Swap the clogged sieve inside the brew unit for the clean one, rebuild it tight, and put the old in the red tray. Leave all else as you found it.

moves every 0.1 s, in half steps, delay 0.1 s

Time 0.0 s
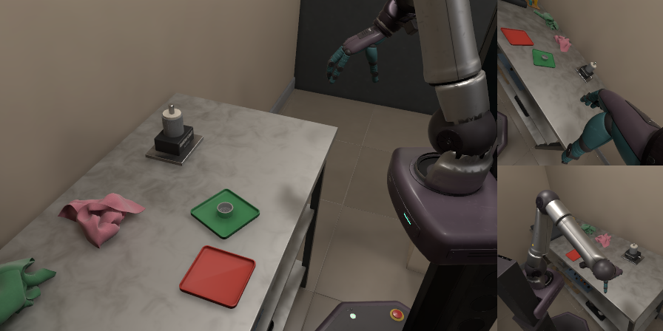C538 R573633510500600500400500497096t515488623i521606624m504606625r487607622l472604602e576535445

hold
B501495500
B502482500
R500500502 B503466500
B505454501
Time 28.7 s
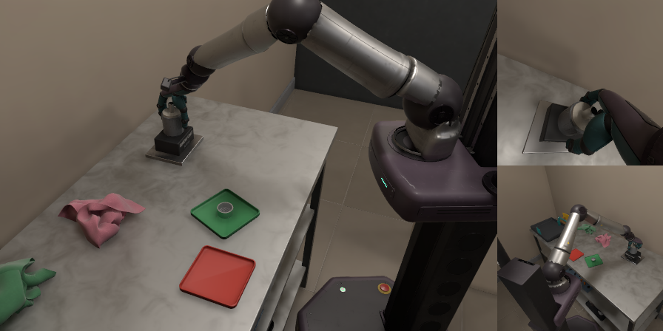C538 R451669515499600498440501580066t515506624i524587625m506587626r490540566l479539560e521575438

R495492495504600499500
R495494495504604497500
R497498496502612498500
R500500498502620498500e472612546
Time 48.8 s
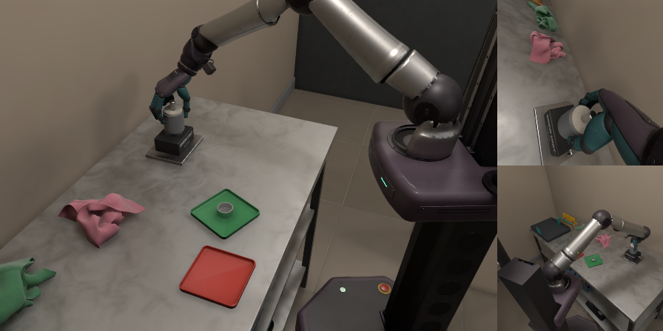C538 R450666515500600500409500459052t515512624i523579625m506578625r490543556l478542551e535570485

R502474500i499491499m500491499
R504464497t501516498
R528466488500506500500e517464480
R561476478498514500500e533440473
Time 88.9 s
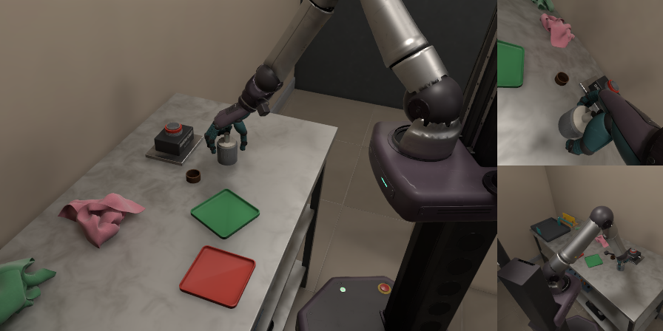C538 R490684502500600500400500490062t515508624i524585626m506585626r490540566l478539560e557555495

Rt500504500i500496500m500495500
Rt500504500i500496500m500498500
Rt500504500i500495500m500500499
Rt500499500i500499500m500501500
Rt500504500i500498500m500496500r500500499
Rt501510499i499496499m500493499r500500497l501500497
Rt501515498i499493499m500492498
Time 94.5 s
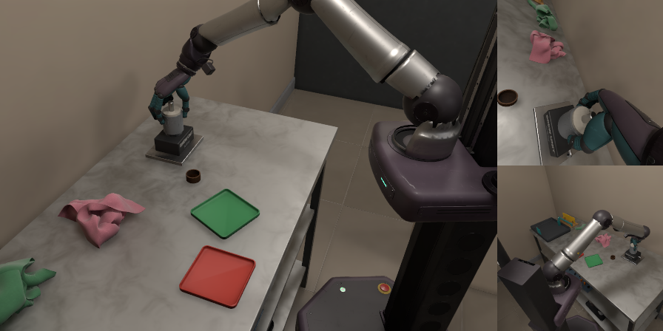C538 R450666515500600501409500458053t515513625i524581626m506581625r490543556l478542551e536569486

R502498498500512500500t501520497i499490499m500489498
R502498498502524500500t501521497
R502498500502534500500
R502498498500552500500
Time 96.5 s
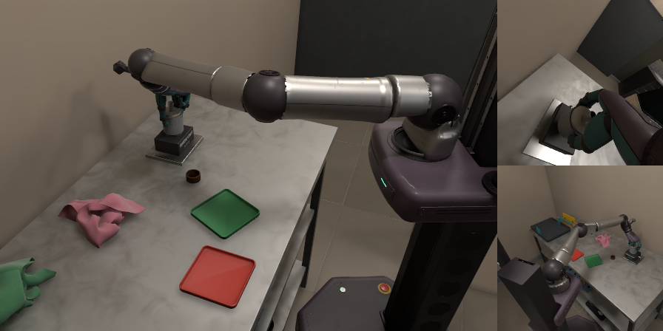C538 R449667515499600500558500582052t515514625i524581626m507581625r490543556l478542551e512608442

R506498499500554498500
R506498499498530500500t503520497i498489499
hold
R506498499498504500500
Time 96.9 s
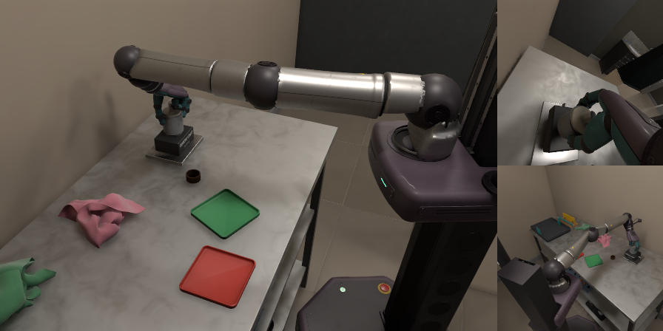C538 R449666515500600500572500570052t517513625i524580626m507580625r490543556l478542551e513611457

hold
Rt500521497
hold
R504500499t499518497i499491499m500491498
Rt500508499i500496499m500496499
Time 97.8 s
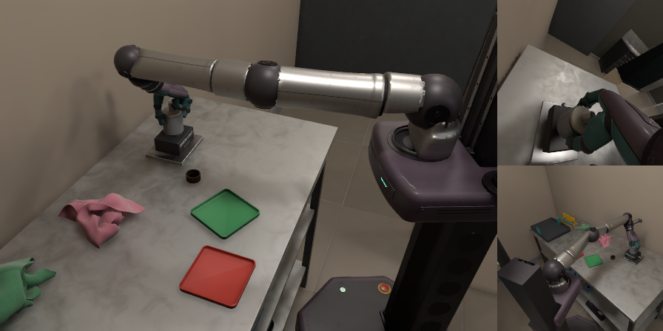C538 R450667515500600500571500571058t517510625i524583625m507583625r490543556l478542551e513611457

R502498500500452500500t499496500i500504500m500505500r500498506e496488395
R504498499500434500500t499498500m500502500r500499505l501498506
R504496499502418500500t499500500l500499503
R504496499502400502500r500500502l500500503
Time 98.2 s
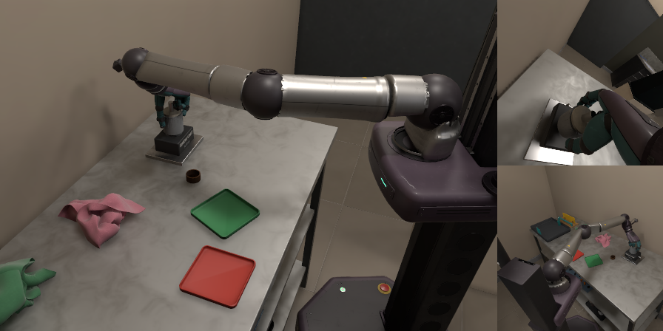C538 R449667515500600499536501593066t516506625i524587625m507587625r490541562l478540556e513608438

R504496499502384502500r500500502l500500502e523436398
R506498501502378500500r500500502
R506498501504380499500r500500502
R504500501502388502500r500500502l501500501
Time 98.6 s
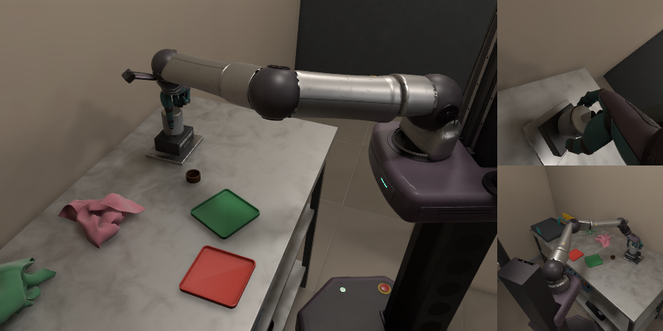C538 R450667515501600499467501594066t516506625i524587625m507587625r490541564l478540558e517594425

R504500501502394502500
R502500502500398502500r500499501e548358631
R502498500500400502500r500499501l500499501
R500496500500400502500
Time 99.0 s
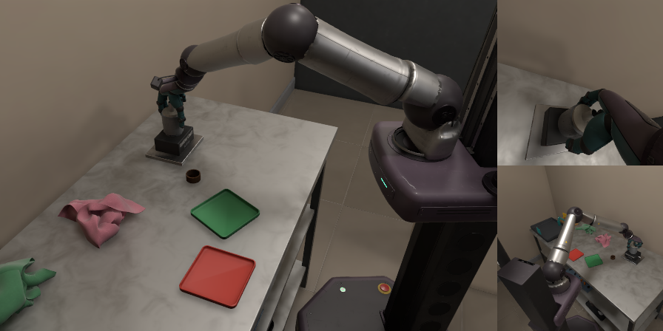C538 R450668515502600499424502565066t516506625i524587625m507587625r490541565l479540559e524570444

R498492500500394502500
R498488500501388504500
R496486501499380504500e549512653
R496488503499374504500e527544625
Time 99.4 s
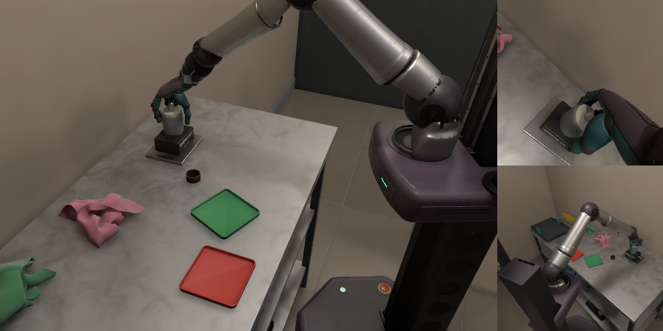C538 R450668514502600501400502505066t516506625i524587625m507587625r490540566l478539559e534563474

R498492502498372502500e504572603
R503496504496372503500e486596586
R505496503496380501500
R505496503496390501500
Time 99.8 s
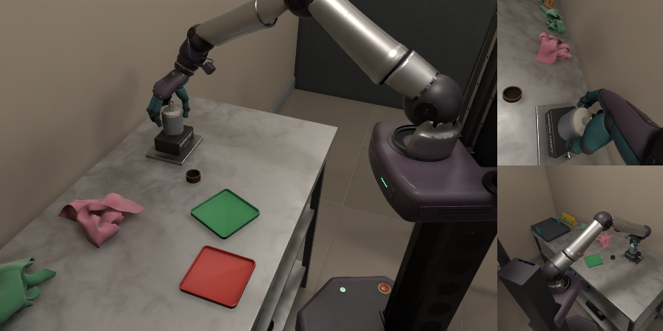C538 R449667514500600501423501436066t516506625i524587625m507587625r490540566l478539559e533577489

R504496501498404500500
R504498501500424500500
R506498501500444500500
R506498499500468500500
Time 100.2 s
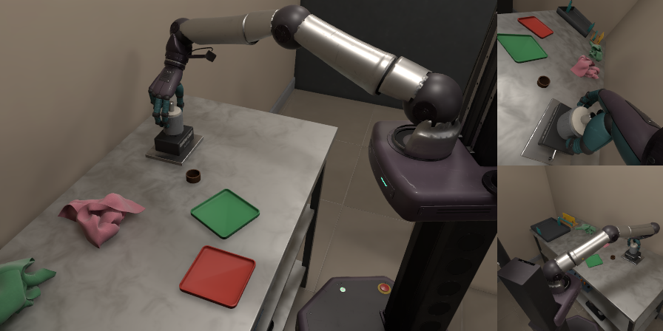C538 R449667515500600501466501406066t516506625i524587625m507587625r490540566l478539559e528597494

hold
R504498497
hold
hold
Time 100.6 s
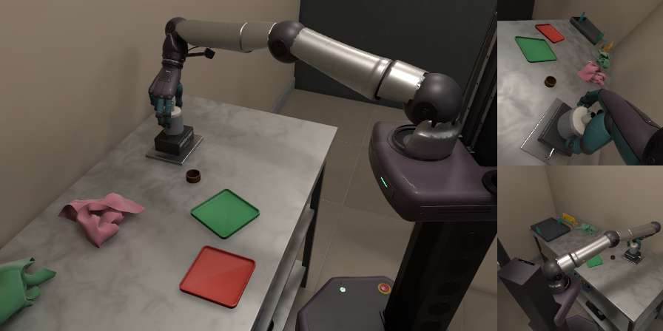C538 R450667515500600501469501405066t516506625i524587625m507587625r490540566l478539559e527602494

hold
hold
hold
R504498497
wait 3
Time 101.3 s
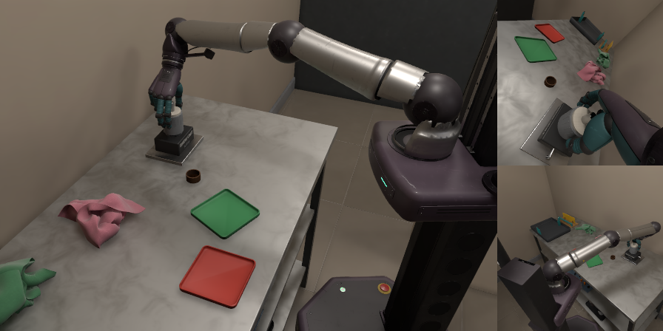C538 R450667515500600501469501405066t516506625i524587625m507587625r490540566l478539559e527601494

Rt499504500i500495500m500495500
hold
R502498498500502500500t500504500i500495500m500495500
Rt500504500i500495500m500495500
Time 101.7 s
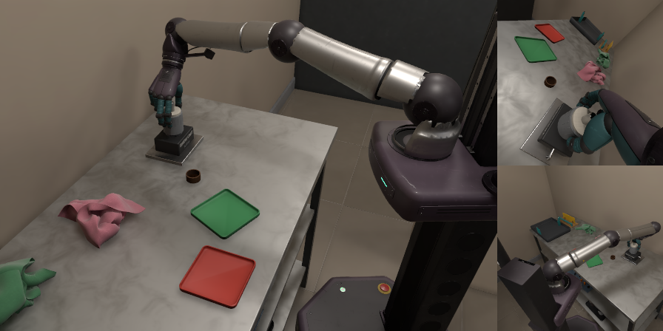C538 R450667515500600501468501405057t515510625i524582625m507582625r490540566l478539559e528601494

R502498498500504500500i500495500m500495500
R504496497500506500500t500499500i500495500m500495500
R502496498500516500500t500503500i500499500m500498500
R502498500500530500500t501512499i499496500m500495499r500500498l501500498
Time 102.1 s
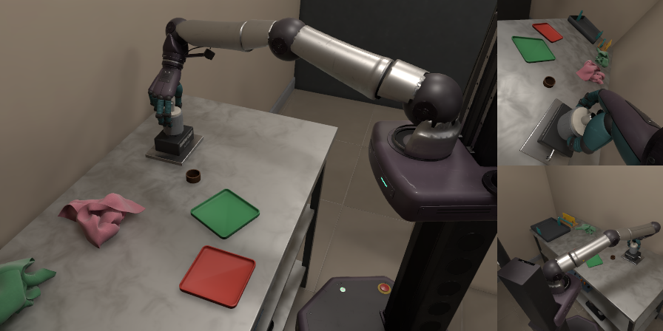C538 R449667514500600501465501406055t514509625i524579626m507580626r490540566l478539559e528598494

R502498500500554500500t502520498i499493499m499492498r500500497
R504498499500574500500t502521497i499491498m499491497l501501497
R504496497500592502500t501522496i499488498m499489497r500500497
R504496497500606502500t501522497r500500497l501501498e531382451
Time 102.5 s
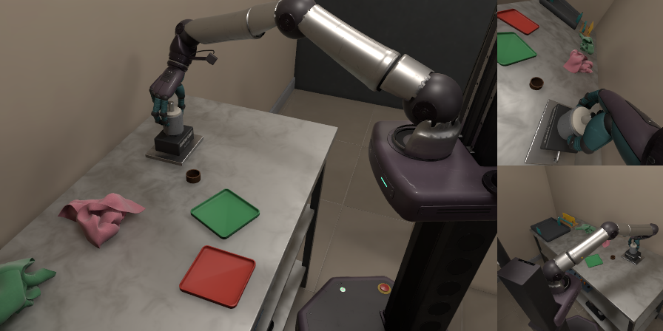C538 R449667515500600500426500432052t515512624i524579625m506579625r490540562l479540556e533581492

R504496497502618502500m500489498l500500498
R504496497502624500500r500500497l500500498
R504498497502624500500
R506500499500624500500t504521497r500501497l500501498
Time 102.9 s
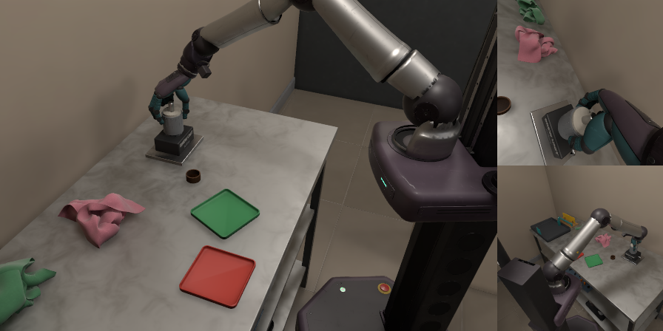C538 R449667515501600500401501489051t513513624i524579625m506580625r490540560l479540554e536565479

R506500499502620500500
R506500499502614500500e433524317
R505500497502606500500i498487498m500487497r500501498l500501498
R504500497502602500500
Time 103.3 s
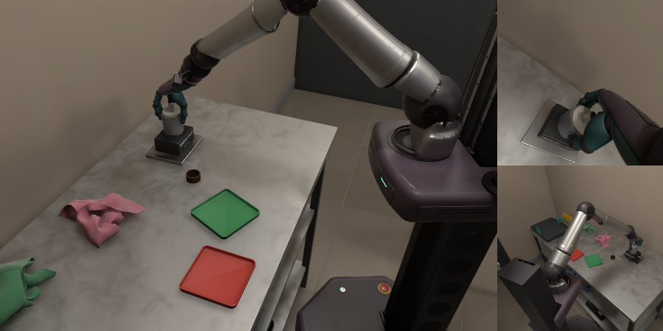C538 R450667515500600499421501561051t517514624i525580625m506580625r490541557l478541552e527565452

R504498497502600500500
R501498496504602499500t499519497r500502499
R501498496504608497500e458666402
R501498496504614497500
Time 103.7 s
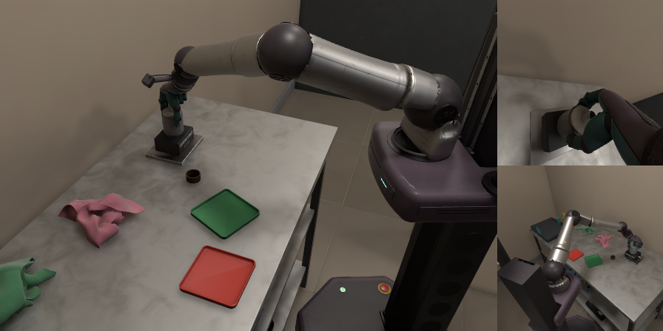C538 R450667515500600499471501596051t517514624i525580625m506580625r490543556l478542551e518588427

R501498496502620498500
R501498496502620500500
R502498498502612500500
R502498498500604500500t499519497
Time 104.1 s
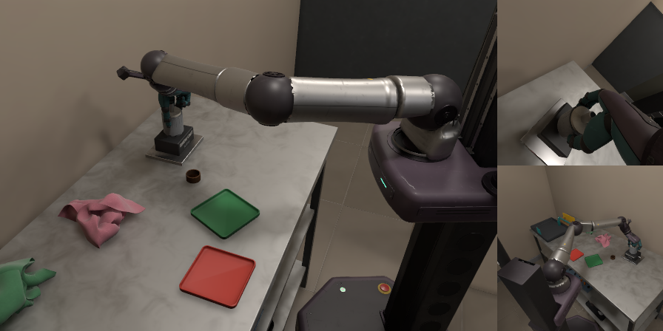C538 R449667515500600500532500595051t516514624i525580625m506580625r490543556l478542551e513606433

R504498497500588500500
R504498497500568500500
R505498497500544498500
hold
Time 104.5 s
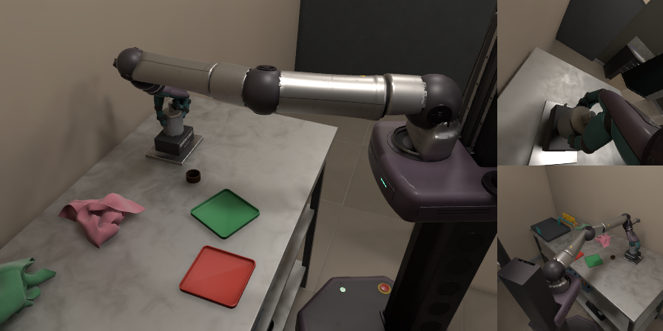C538 R449667515500600501570499572051t515514624i525580625m506580625r490543556l478542551e513611455

R505498497498508500500
hold
hold
hold
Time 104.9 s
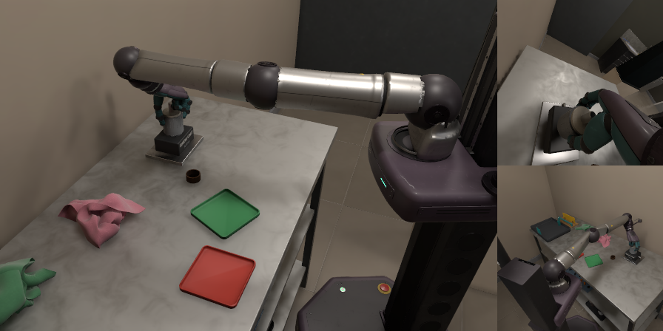C538 R449667515500600501572499569051t515513624i525580625m506580625r490543556l478542551e513612458

R504498499500500500500
hold
hold
hold
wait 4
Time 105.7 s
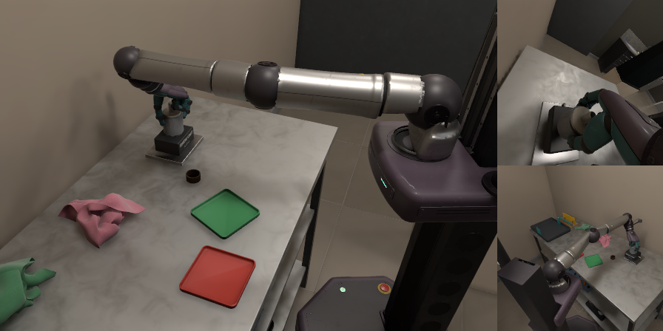C538 R449667515500600501572499569051t515513624i525579625m506579625r490543556l478542551e513612459

R504498497500498500500t499517498i498489499m501490498
R503498495t500507499i499496499m500496499
R503498495500494500500t500499500i500501500m500501500
R503498495500488500500t500497500i500503500m500503500
R501498496500470500500t499496500i500504500m500505500
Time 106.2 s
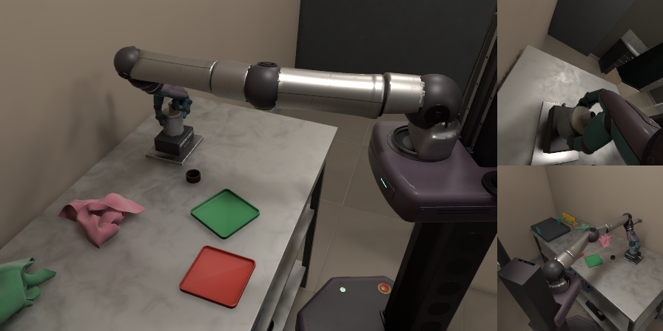C538 R450667515500600501570500571055t516511624i525581625m506581625r490543556l478542551e513611456

R502498498500450500500t499494500i500507500m500507500r500498504l500499503
R502496500500434500500t499496500i499506500
R504496499500418500500t500498500i499503500m500502500r500498507l501498506
R504496499502398500500i499500500r500500504e518454382
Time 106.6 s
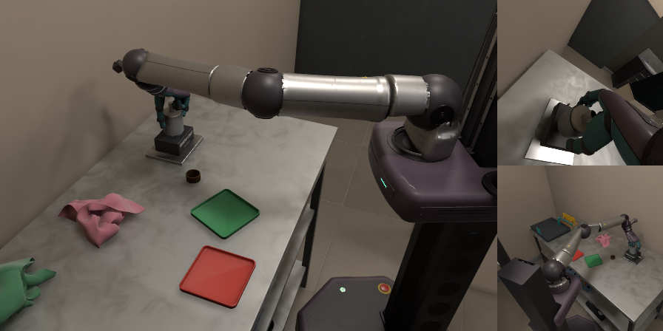C538 R449667514500600499535501594067t515506624i524588625m506588625r490541561l478540556e513606438

R506498501502384500500r500500504l500500503
R506498501502376502500l500500502
R507498503502380502500r500500502l500500502
R504500501502386502500
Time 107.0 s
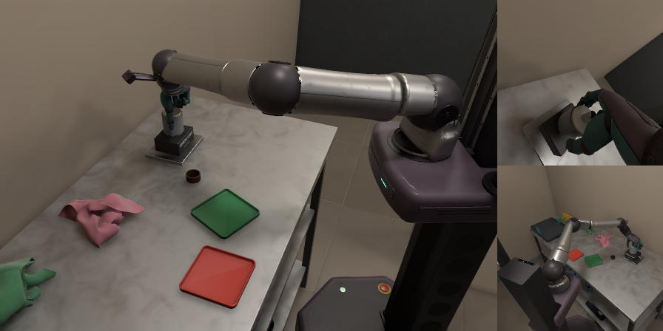C538 R450667514500600499473501596066t515506624i524588625m506587626r490541564l478540558e518591426

R504500501502392502500r500499501
R502500502502396502500r500499501
R502496502502396502500e569382684
R500494500500394502500
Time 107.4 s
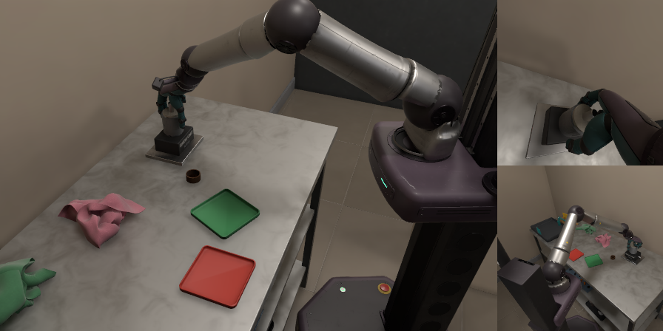C538 R450669514502600500417502556066t515506624i524587625m506587626r490540566l478540559e526567448

R498490500500390502500
R496486501499384504500
R496486503499378504500e551526653
R499490504499374504500e526556623
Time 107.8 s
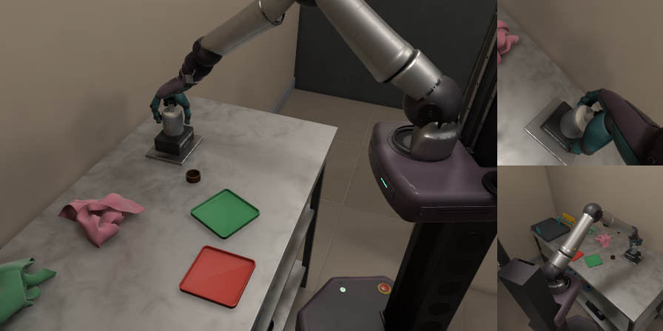C538 R450668514502600501400502500066t515506624i524587625m506587626r490540566l478540559e537563479

R501492504499372504500e501582598
R502496502496374503500
R505496503496384501500
R505498503498394500500
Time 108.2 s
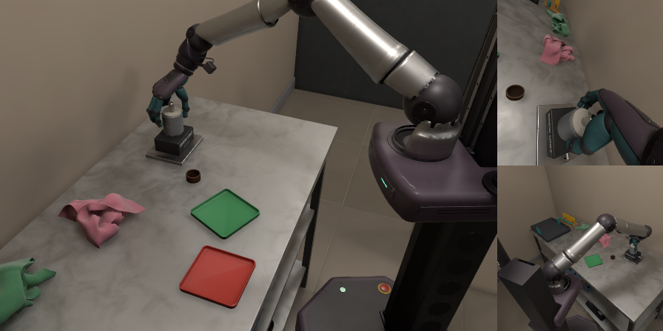C538 R449667514500600501427501432066t515506624i524587625m506587626r490540566l478540559e535578493

R505498503498410500500
R504500501500428500500
R506500501500450498500
hold
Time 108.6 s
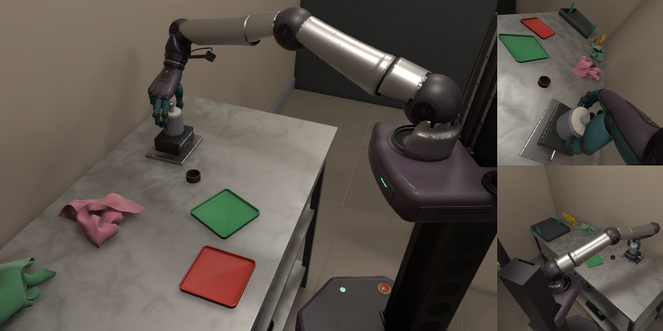C538 R449667515500600501467500406066t515506624i524587625m506587626r490540566l478540559e529599496

hold
R505498497
hold
hold
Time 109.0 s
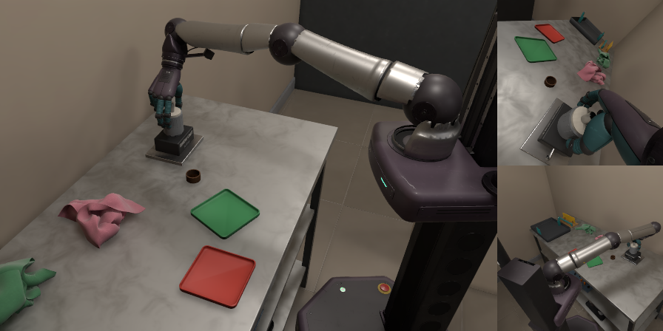C538 R450667515500600500469500405066t515506624i524587625m506587626r490540566l478540559e528603495

hold
Rt500505500i500494500m500495500
hold
Rt500505500i500494500m500495500
R504498497500502500500t500505500i500495500m500495500
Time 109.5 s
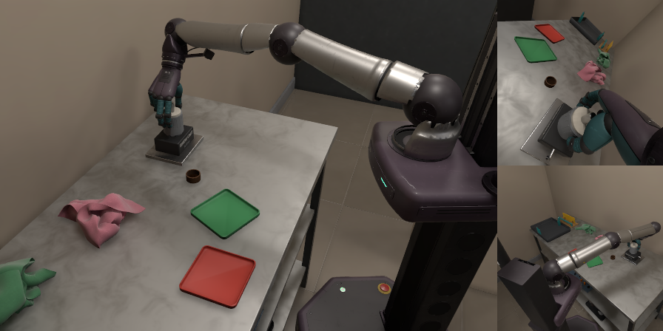C538 R450667515500600500469500405057t515510624i523582625m506582626r490540566l478540559e528603495

R504498497500504500500t500499500i500495500m500495500
R504498497500506500500t500499500i500495500m500498500
R504498497500516502500t500505500i500499500m500498499
R502498500500530502500t501515499i500496500m500495499r500500498l501500498
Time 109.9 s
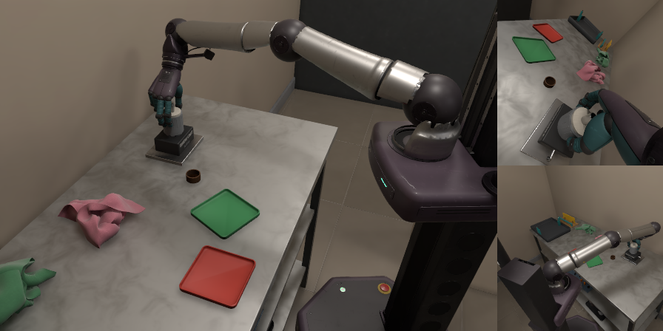C538 R450667514500600500465500406055t515509624i524578625m506580626r490540566l478540559e529600496

R502496500500554502500t502522497i499493499m500492498r500500497
R502498498500574500500t502522497i499491499m500490498l501500497
R504496497500594500500t501522497i499489499m500488498r500500497e538378476
R504496497500608500500r500500497l500500498
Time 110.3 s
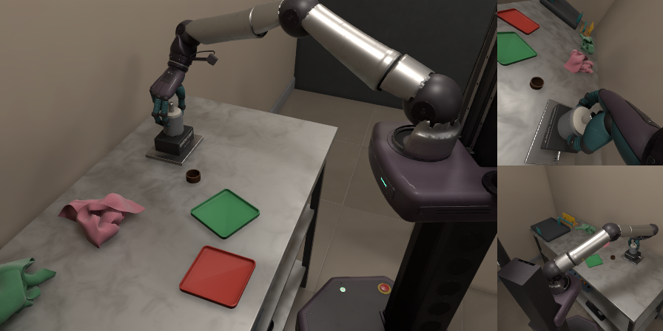C538 R449667515500600500426500432052t515512624i524578625m506580626r491540562l479540556e535581495

R504498497502618502500l500500498
R504498497502622502500r500500497l500500498
R506498499502624500500
R506500499502626500500t504522497r499501497l500501498
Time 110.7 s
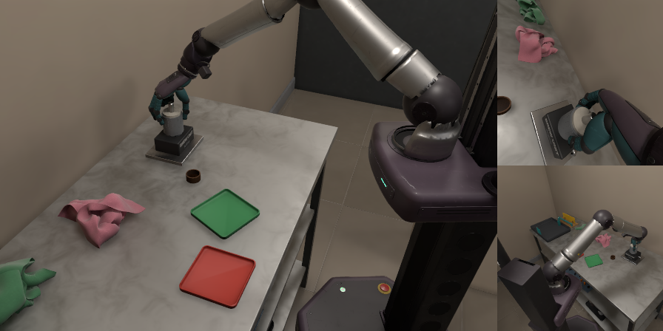C538 R449667514501600500400501498051t514513624i524579626m506581626r491540559l479540554e538565484

R506502499502622500500
R506502499502614500500
R506502499502606500500t503519497i498487498m499486497r500501499l500501498e415560286
R504500497502602500500
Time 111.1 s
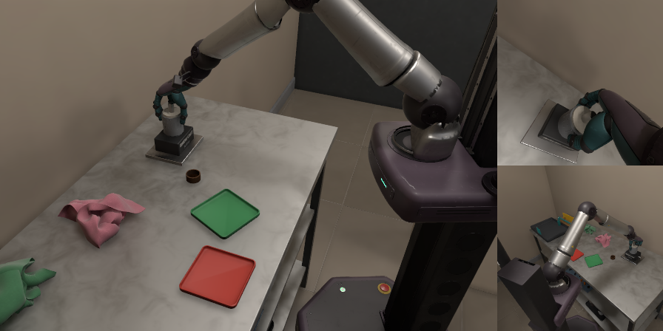C538 R450667515500600499421500561051t518514625i525580626m506581626r490541557l478541552e528564455

R504500497502602500500
R501498496502606498500t498519497r500501499
R501498496502610498500
R501498496504616497500
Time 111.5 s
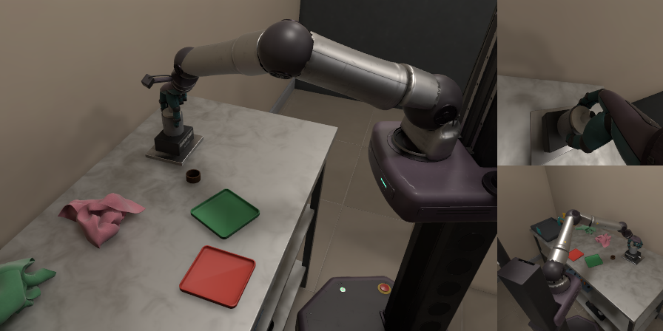C538 R450667515499600499465501594051t518514625i524580626m506580626r490542556l478541551e518587428

R503498495504622497500
R503500495502620498500
R504500497500612498500e477578602
R504500497500602500500
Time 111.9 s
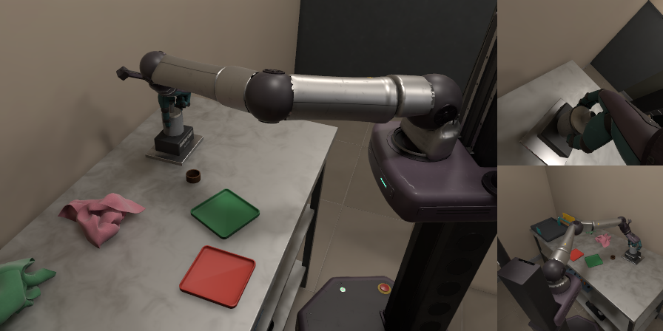C538 R449667515499600500541500591051t517514625i524580626m506580626r490542556l478542551e513606434

R504500497500584500500
R505498497500566500500
R505498497498542498500t498519497m501487497r500501500
hold
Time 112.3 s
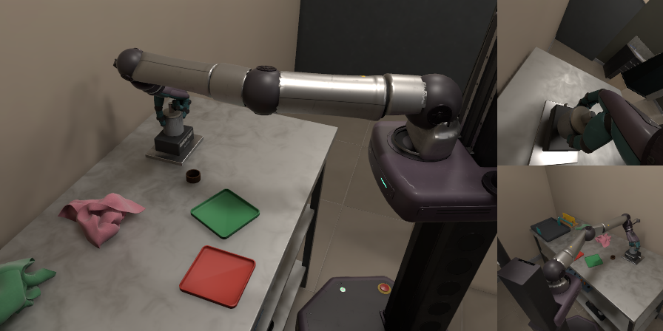C538 R449667515500600501571499570051t516513625i524579626m506580626r490543556l478542551e513612455

hold
hold
hold
R504498497500500500500
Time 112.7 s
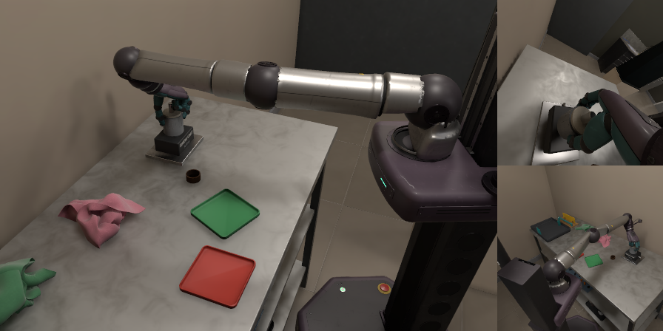C538 R449667515500600500572499569052t516513625i524579626m507580626r490543556l478542551e513612459

hold
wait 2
Ri498489498m500489497
R503498495500498500500t499510499i499495499m500495499
R505498495500496500500t500499500i500501500m500501500
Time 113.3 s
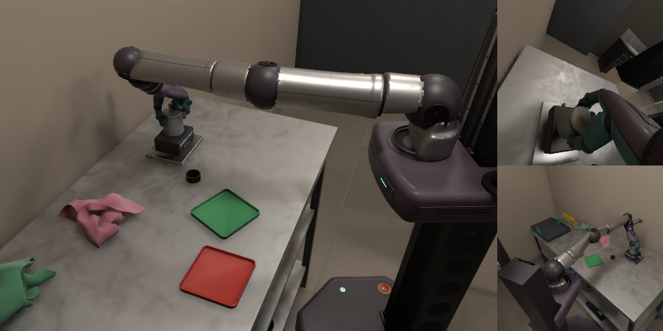C538 R449667515500600501572499569052t516513625i524579625m507580626r490543556l478542551e513612459

R505498495500494500500t500498500i500502500m500502500
R503498495500488500500t500496500i500504500m500504500
R502498498500468500500t499493500i499507500m500507500r500499502l500499502
R502498498500446500500t499495500i499507500m500505500r500497504l500499503
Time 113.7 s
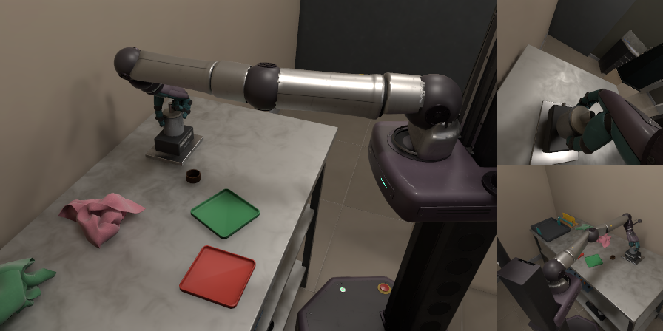C538 R450667515500600500569499572059t516510625i525583625m507583626r490543556l478541551e512611453

R504498497500432500500t499498500i499504500r500498506l501498506
R504498499500414500500r500499504l500500504
R504496501500396502500i500499500l500500502e520452382
R504496501502382502500r500500502l500500502
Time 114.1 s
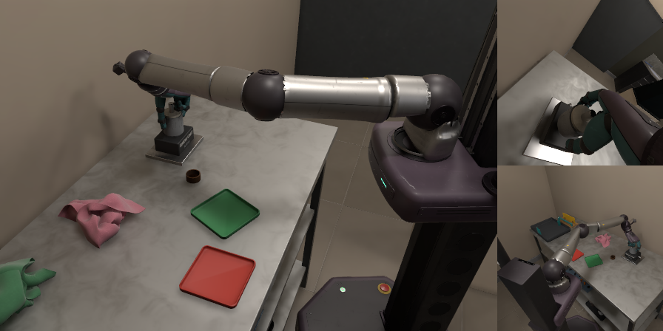C538 R449668514500600499526501597067t515506625i524588625m507587626r490541562l478540556e514604432

R506496501504376501500
R506498501504380501500r500500502
R506500501502386500500r500500502l500500502
R506500501502392500500r500500502
